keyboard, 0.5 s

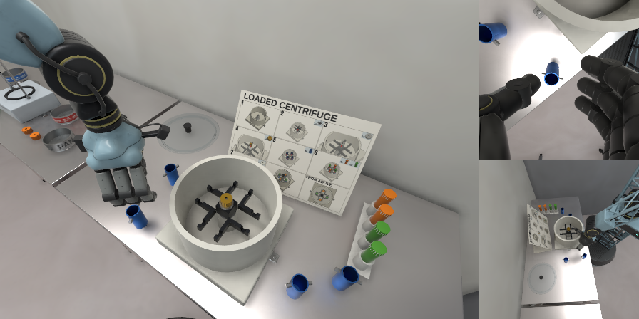R -233 422 312, 1 100 0, 18 0 -98, 48, tips 0 -37 176, 30 35 178, 0 34 179, -30 34 178. Camera 640, 1 74 68, 100 -1 0

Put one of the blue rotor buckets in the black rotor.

> a49 f78 w5 q6
